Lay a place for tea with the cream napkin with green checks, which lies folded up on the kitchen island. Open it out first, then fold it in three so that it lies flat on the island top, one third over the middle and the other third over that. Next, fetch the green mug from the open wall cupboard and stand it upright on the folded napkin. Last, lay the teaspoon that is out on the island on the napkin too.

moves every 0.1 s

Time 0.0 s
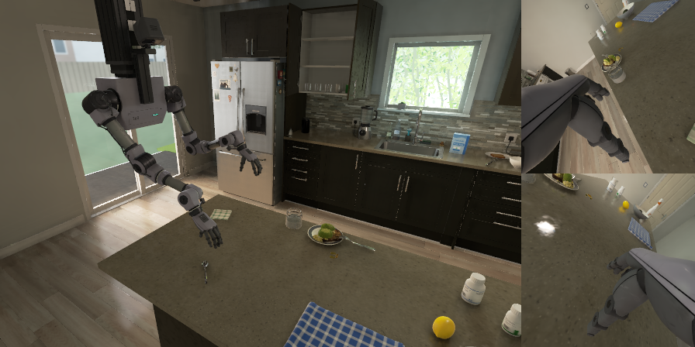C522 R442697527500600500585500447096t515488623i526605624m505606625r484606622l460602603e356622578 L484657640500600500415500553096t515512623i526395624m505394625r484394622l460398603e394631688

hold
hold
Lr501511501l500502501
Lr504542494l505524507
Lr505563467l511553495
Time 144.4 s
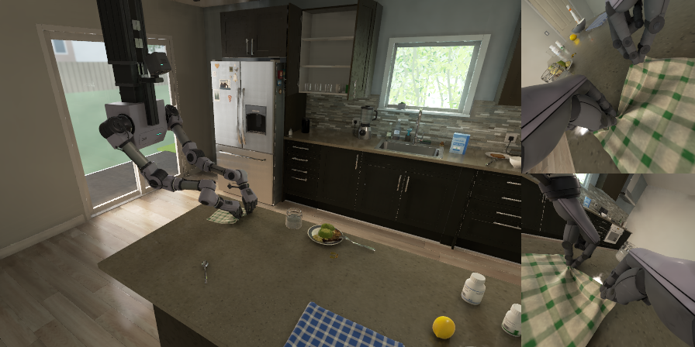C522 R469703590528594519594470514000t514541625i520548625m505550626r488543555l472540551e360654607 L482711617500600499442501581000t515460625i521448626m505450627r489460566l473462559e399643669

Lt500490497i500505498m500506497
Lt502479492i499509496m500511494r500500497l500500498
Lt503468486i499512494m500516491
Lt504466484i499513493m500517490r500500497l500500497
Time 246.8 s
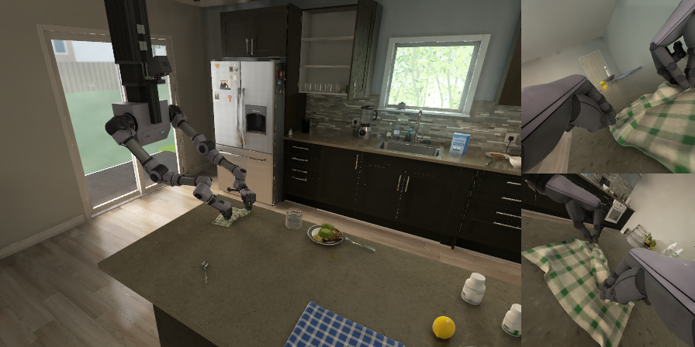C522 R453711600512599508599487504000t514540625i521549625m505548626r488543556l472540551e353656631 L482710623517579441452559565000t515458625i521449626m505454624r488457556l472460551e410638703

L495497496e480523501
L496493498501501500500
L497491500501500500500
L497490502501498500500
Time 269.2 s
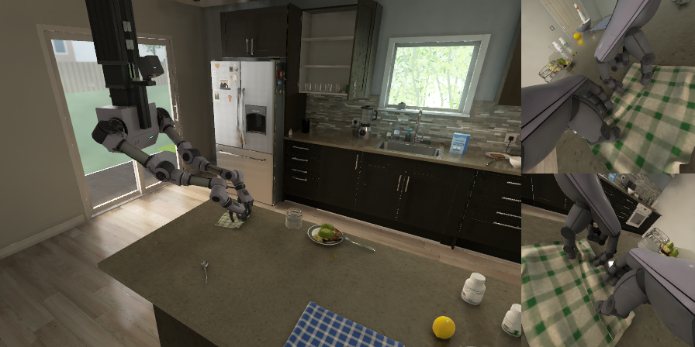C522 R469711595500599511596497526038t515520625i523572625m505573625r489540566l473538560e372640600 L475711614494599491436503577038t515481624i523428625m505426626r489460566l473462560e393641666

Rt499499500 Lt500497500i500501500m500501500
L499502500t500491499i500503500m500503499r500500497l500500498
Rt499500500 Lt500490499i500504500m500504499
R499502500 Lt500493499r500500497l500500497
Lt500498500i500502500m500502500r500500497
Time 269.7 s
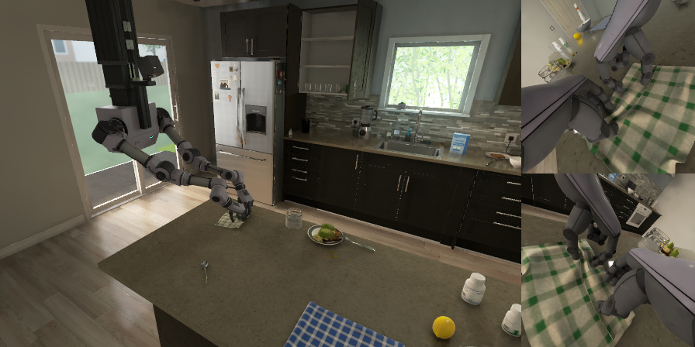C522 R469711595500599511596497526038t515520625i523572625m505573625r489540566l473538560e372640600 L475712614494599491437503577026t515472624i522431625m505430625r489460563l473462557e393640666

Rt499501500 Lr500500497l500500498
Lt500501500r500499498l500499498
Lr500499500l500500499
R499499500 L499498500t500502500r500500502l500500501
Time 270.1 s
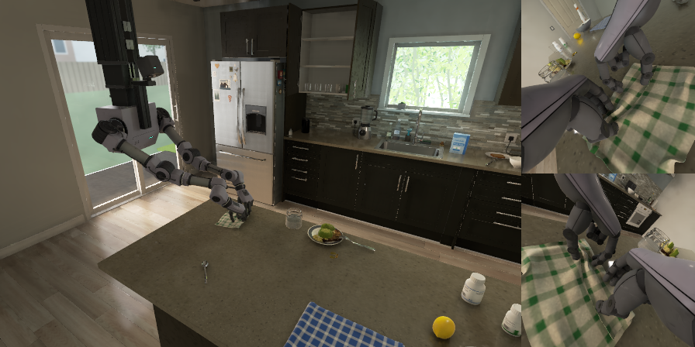C522 R469711594500599511596497526037t515520625i523572625m505573625r489540566l473538560e372640600 L475712614494599491437503577025t515472624i522432625m505431625r488459561l473462555e393640666

R499496500t499501499 L499495501
R499493498500501500500t499501500 L501491501r500501502l500500502
R499491496t500501500 L502489500t500505501i500496500m500497501r500501504l500501504
R499493496t501500500 L502492500t500506501
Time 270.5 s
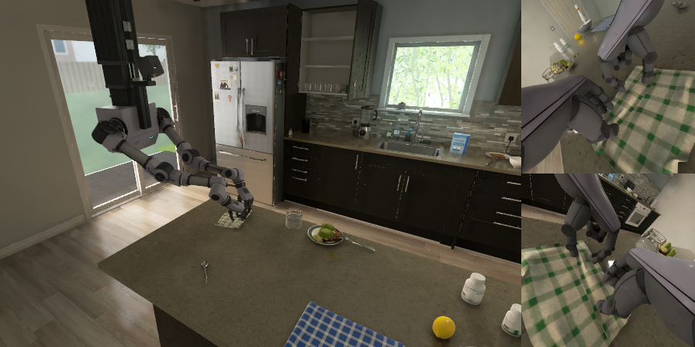C522 R469708593500599511597497526036t514521624i523572625m505573625r489540566l473538560e371642600 L476708614494599491436503577031t515476624i523430625m505429625r489460565l473462559e392642666

Li500496500
Lt500502500m500499500
hold
Rt500501500i500499500m500499500 L501499500t500497500i500501500m500502500
R498500495499501500500 L504498502501499500500t500494500i500505500m500506500
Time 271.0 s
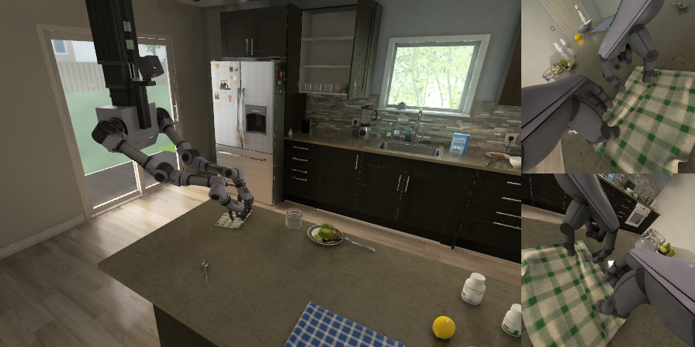C522 R468708593500599511597497526036t515521624i523572625m505572625r489540566l473538560e370642600 L476708614494599491437503577035t515478624i523428625m505428626r489460566l473463560e392642666

R496499490498502499500t501509498i500496499m500496499r500500499l500500499 L507497504502497499500t500491500i499508500m500509500
R495500488498503499500t500502500i500498500m500498500r500500501l500500499 L509497506503496499500t500489500i499510500m500511500
R495500488499503500500t500504500i500498500m500498500r500501500 L509499506503497499500t500491500i499510500m500506500
R496500488499502500500t500511498i500494499m500494498r500501498l500500498 L509501506503497499500t500496500i500505500m500506500
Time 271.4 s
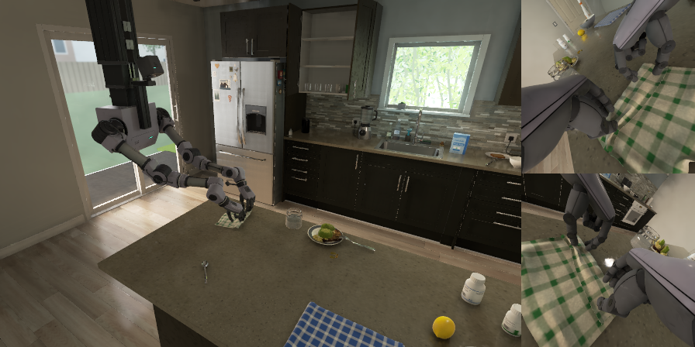C522 R467708589501600508597497522029t515526624i522569625m505570625r489540566l473538559e368645600 L479707617495600495433501574013t515467625i522439625m505439626r489460566l473463560e394639666

R496500487498502500500t500499500i500500501m500499500r500499500l500500501 L508502504t500500499i500501500m500502500
R496501489498502500500t500495501i500502501m500502501r500499501 L504504503501499500500t500495498i500502499m500505498r500499499l500500499
R497503493499502500500 L502504502t499500500i500501500m500501499r500499500
R499505496 L501504501t500499500i500501500m500502499
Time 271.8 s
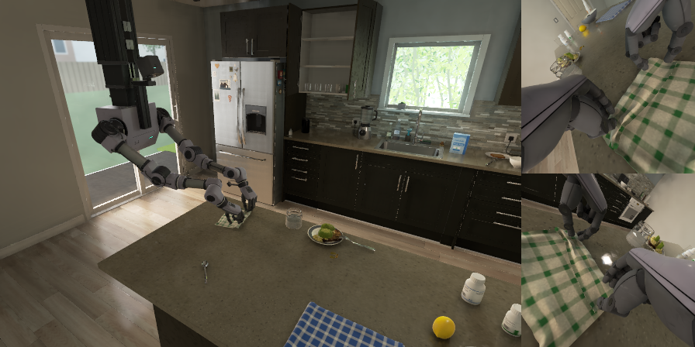C522 R465708584501600506598498519029t515525624i522569626m505569625r489540566l473537560e366647599 L481708618495600496432499573006t515463623i521442625m505444625r489460565l473463559e397636666

R499505498 L500505500t501494498i500504499m500503499r500500499l500500499
R500505499 L500505500t502486495i499508497m500507497r500500497l500500497
R500506500 L500505500
R500504500 L500504500t500496498i500502499m500503499r500500497
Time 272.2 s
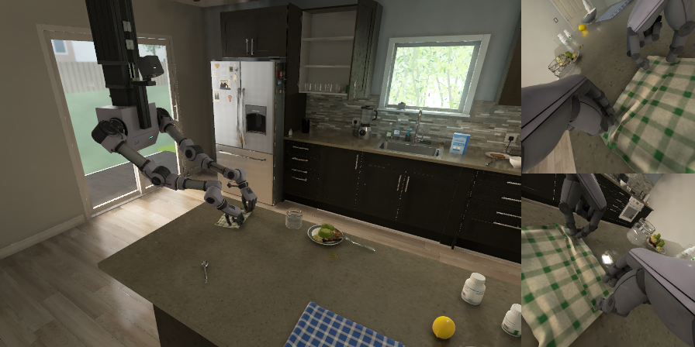C522 R465711584501600506598498519030t515524624i522570626m505569625r489540566l473538560e366647598 L481710618495600496432499573000t516456621i521446624m505449623r489459563l473463557e398635666

R500503499 L500503500t500499500i500501500m500501500r500500497l500500498
Ll500500498
R500501500 Lt500499500r500500497l500500498
Rt499500500 Lt500500501m500500501l500499498
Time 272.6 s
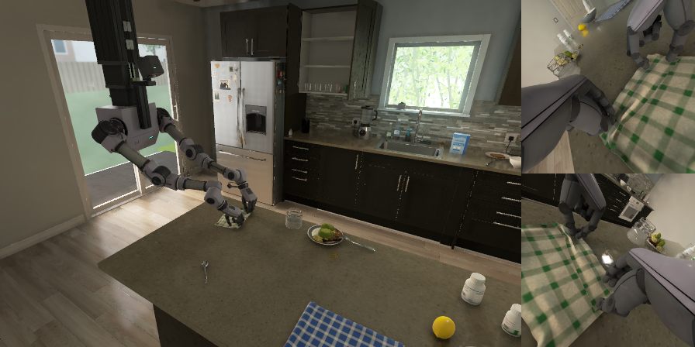C522 R465711583501600506598498519030t516524624i522570626m505570625r489540566l473538560e367647598 L481711618495600496432500573000t516457622i521445624m505449623r489459560l473463554e398634666

Lt500501501i500501500m500499501r500499497l500499498
Lt500503501i500500501
L500501500t500503501m500499501r500499500l500499500
Lt500503501r500500502l500499502
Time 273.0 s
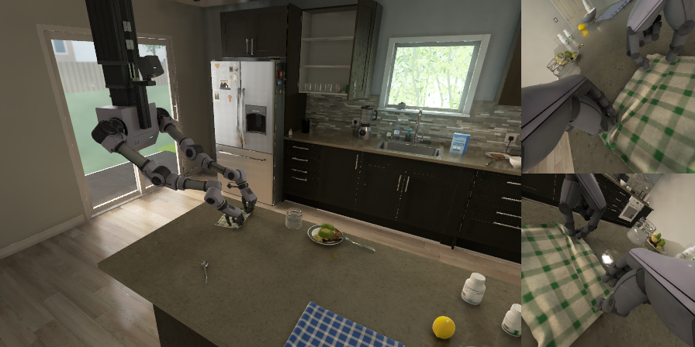C522 R465711583501600506598498519030t515524624i522570626m505570625r489540566l473538560e367647598 L481711618495600496432499573000t515459623i521445625m505448624r488458557l473462553e399634666

L500501500t500502501r500501504l500500503
Lr500501504
R500500500 L500501500l500501502
L500501500t500501500r500500502l500501502
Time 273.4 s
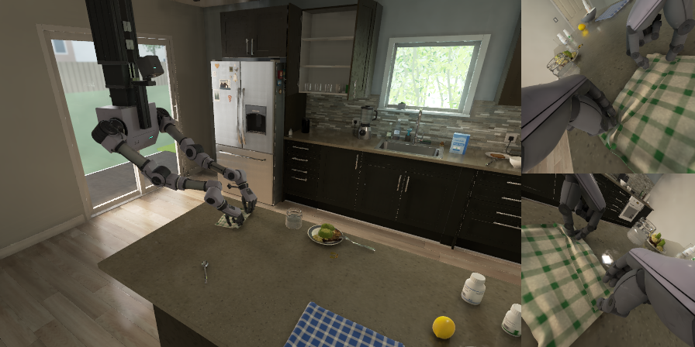C522 R465711583501600506598498519030t515524624i522570626m505570625r489540566l473538560e367647598 L481712618495600496432499573000t515461624i521445625m505447625r489459562l473462556e399633666

Lr500500502
Ll500500502
Li500499500r500500502
hold
Rt500498501i500501500m500501500
R500501500t500495501i500503500m500503500 L499501501t500505501i500496501m500495501
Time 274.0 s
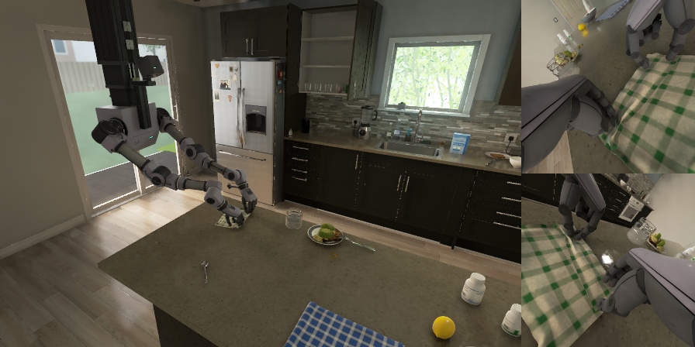C522 R465711583501600506598498519031t515524624i523570626m505570625r489540566l473538560e367647598 L481712618495600496432500573000t515462624i521445625m505448624r489459565l473462558e399633666

Rt500495500 L498501502t500512501i501488501m500486501r500500501l500500501
L497501503t500517501i501486500m500481501
Rt500496500 L496501503t500516500i501485500m500482501
R500501500 L497501503t499514500i501486500m500486500
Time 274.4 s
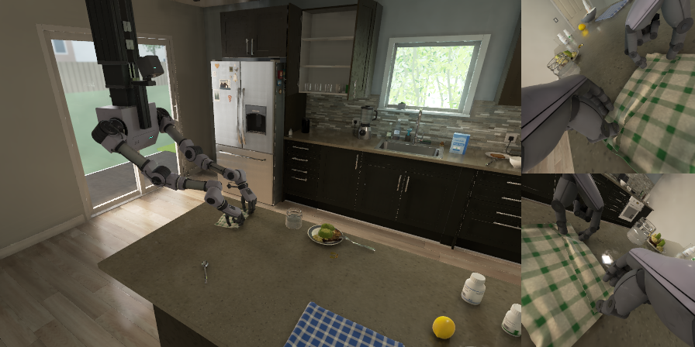C522 R465711583501600506598498519037t515521624i523572626m505572625r489540566l473538560e367646598 L481712619496600496432500573030t516476625i522431625m505430625r489459566l473462559e397637667

L497501502t499509499i501493500m500491500
Rt499498500 L497501502t499506499i500499500
R500501500 L497501502
L497501503t500500501
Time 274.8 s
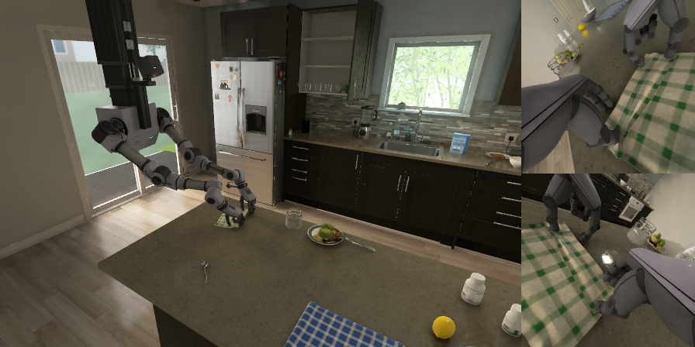C522 R466711583501600506598498519038t515519625i523572626m505573625r489540566l473538560e367646598 L480712620496600496432500573046t515485623i523425625m505422625r489459566l473462559e395639667

Rt499499500 L497501503t500498501m500501500
Rt499500500 L497501503m500502500
L497501503t500498500m500503500
Rt500501500 Lt500499500m500503500
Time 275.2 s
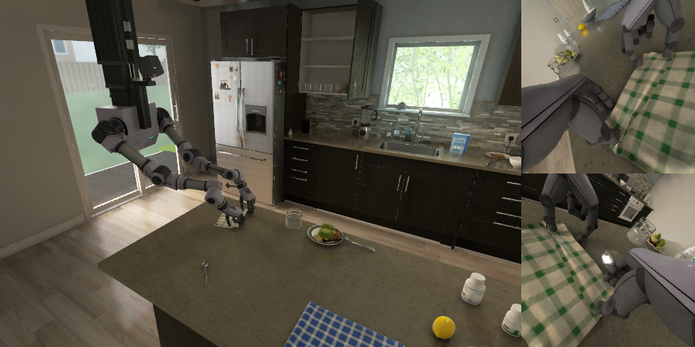C522 R466711583501600506598498519038t515519624i523572626m505573625r489540566l473538560e367646598 L479712621496600496432500573043t515482624i523426625m505423625r489459566l473462559e393642668

Lm500503500
hold
Lt499500501m500502501
Rt500501500
hold
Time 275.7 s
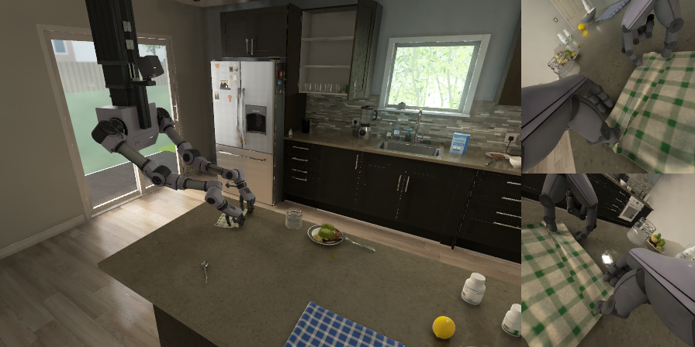C522 R466711583501600506598498519037t515520624i523572626m505573625r489540566l473538560e367646598 L479711621496600496432500573040t515481625i523426625m505426626r489459566l473462559e393642668

R499500501 Lm500501500
R499494501t499501500 L499495501
R500487501 L499488501t499500499
R501483500 L500483499t500500499
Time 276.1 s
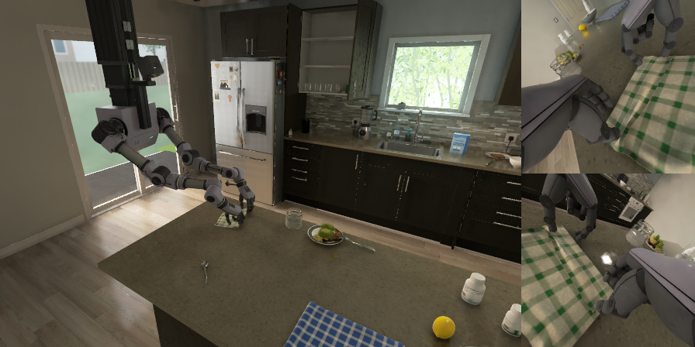C522 R465708584501600506598498519036t514521624i523572626m505573625r489540566l473538560e366647599 L478708621495600497432499573040t514481625i523426625m505426626r489459566l473462559e392643668

R501483499t501500500 L501483499m500499500
R500489500 L500489500
L500496500
hold
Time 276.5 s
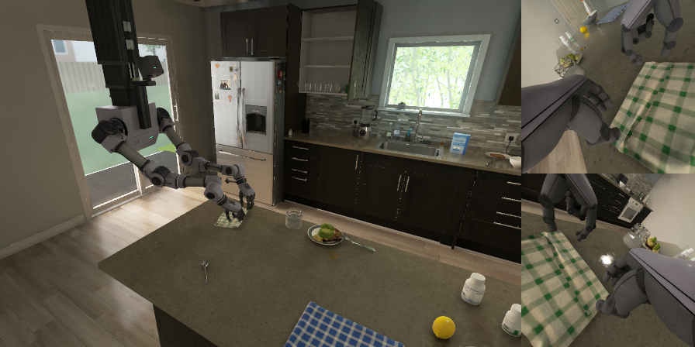C522 R465704584501600506598498519036t515521624i523573626m505573625r489540566l473538560e366647599 L478704621495600497432499573040t515481624i523426625m505426626r489459566l473462559e390644668

R500500500
hold
hold
R497502503500498500500t500497500i500503500m500503500 L494502500500499499500t500503500i500497500m500497500
R493504507500497500500t500494500i501506500m500506500 L488503500t500504500i500496500m500496500
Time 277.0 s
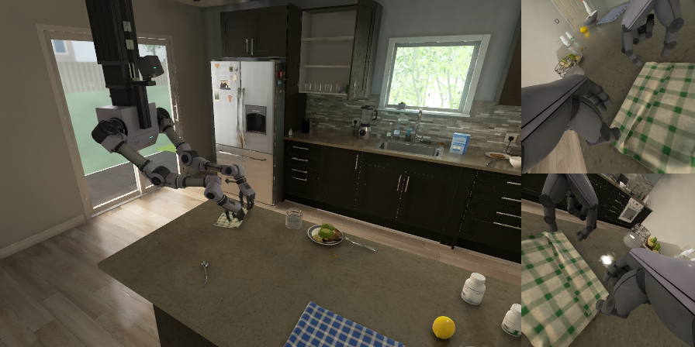C522 R465704584501600506598497520038t515520624i523573626m505573625r489540566l473538560e366648599 L478704621496600496431500573042t515481624i523425625m505425626r489459566l473462559e389645667

R488506511500495500500 L480506500500499500500
R488507512499494500500 L479506501500499499500
R491508510499495500500 L481506501500499499500
R493509506500497501500 L489504500
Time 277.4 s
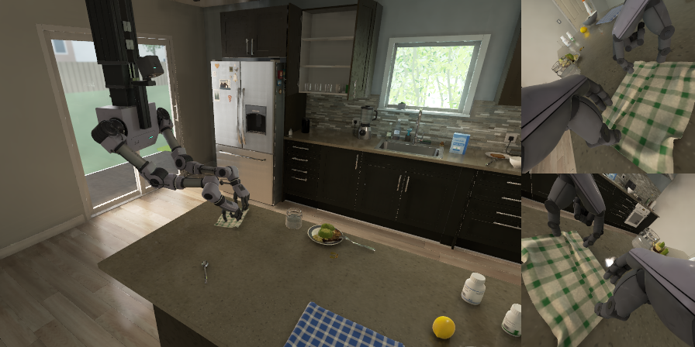C522 R460707588501600505596498527048t515515624i523578626m505578625r489540566l473538560e362651602 L469707621497600496430501572048t514485624i523422625m505422626r489459566l473462559e380652667

R497505503
L501500500
R500500500
hold
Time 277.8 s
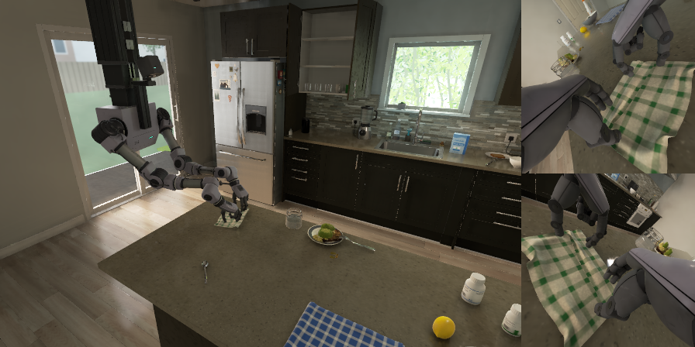C522 R460708589500600505596498528048t515515624i523578626m505578625r489540566l473538560e361651603 L469707621497600496430501571048t514485624i523422625m505422626r489459566l473462559e379653667

hold
L500500500
R499501501500499500500 L500501500499501500500
R496503503500498500500 L499501500499503500500
R493505505500497500500 L499502501500505500500
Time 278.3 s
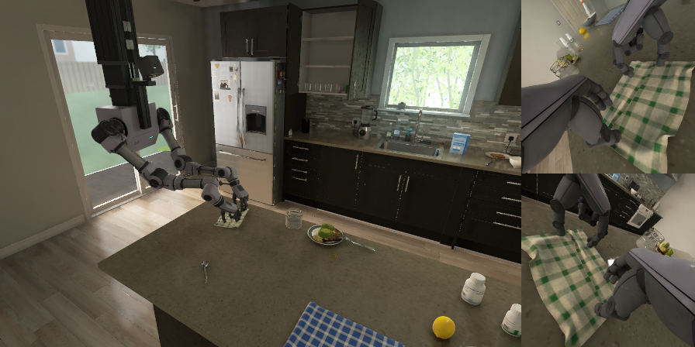C522 R459709590500600505595498530048t515515624i523578626m505578625r489540566l473538560e361652603 L469708621497600495432501573048t514485624i523422625m505422626r489459566l473462559e379653667

R492506507499496500500 L499503501500506500500
R491507507499496500500 L499504501499507500500
R491507508500496500500 L499503501499506500500
R491508507500496501500 L499504501500504500500
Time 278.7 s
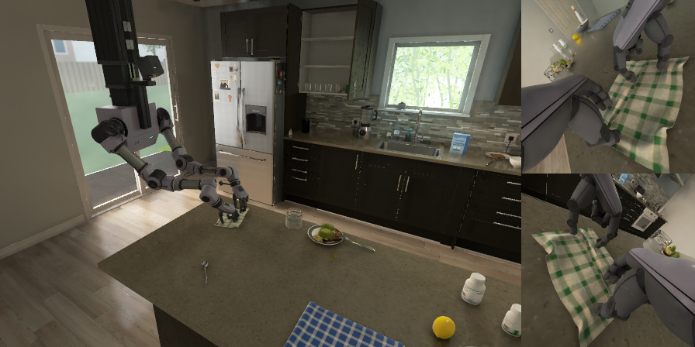C522 R455712592500600504594498535048t515515624i523578626m505578625r489540566l473538560e358654605 L468709622497600495439502579048t514485624i523422625m505422626r489459566l473462559e381652669

R492510506500496501500 L500505500
R493513505 L500505500
R493514504 L499504501
R493515504
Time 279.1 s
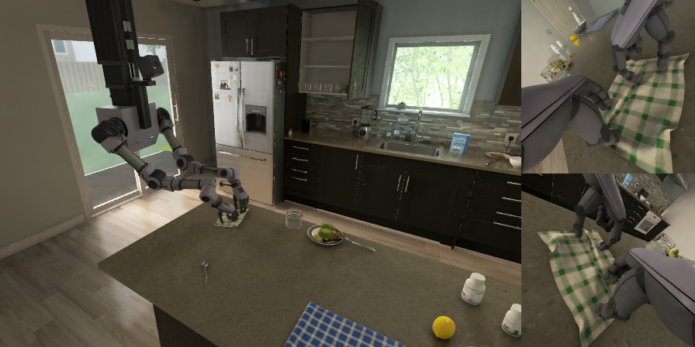C522 R455712593500600504592499538047t514516624i523578626m505578625r489540566l473538560e357655606 L469711621497600495440502580048t514485624i523422625m505422626r489459566l473462559e382652669

hold
R493515503
Ri500500499 L497501501
Rt502500501
Rm500502501
hold
Ri500500501
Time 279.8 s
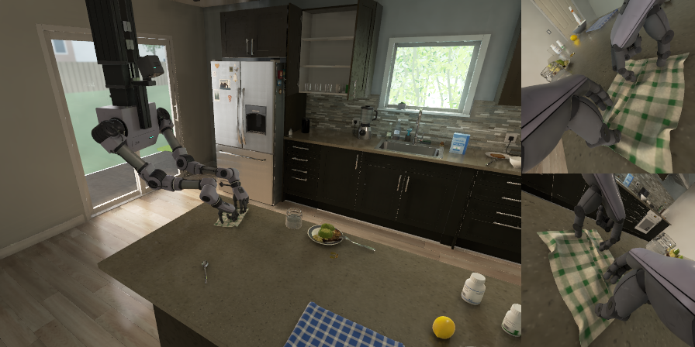C522 R455712593499600503592499538048t514515624i523578625m505578625r489540566l473538560e358654605 L469711621497600495440502580048t514485624i523422625m505422626r489459566l473462559e381652669

R493512503m500502502
R493509503t502500501 L498502501
R493506503
R494504503t502499500m500502501 L498502501
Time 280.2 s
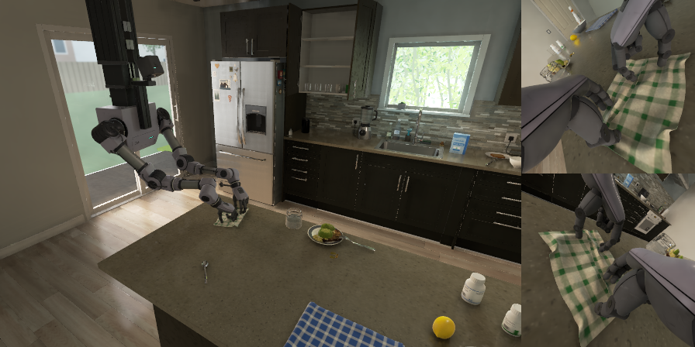C522 R454711594500600504592499538047t515516625i523578626m505579626r489540566l473538560e357655606 L468711622497600495440502580048t514485624i523422625m505422626r489459566l473462559e381652669

R496504502t502499500 L499502501
Rt501499500
R498503501 L500502501
R498502501
Rt500499500m500500501
Rt499500500
L499502500
Rm500500499 Lm500499500
Lt501500501
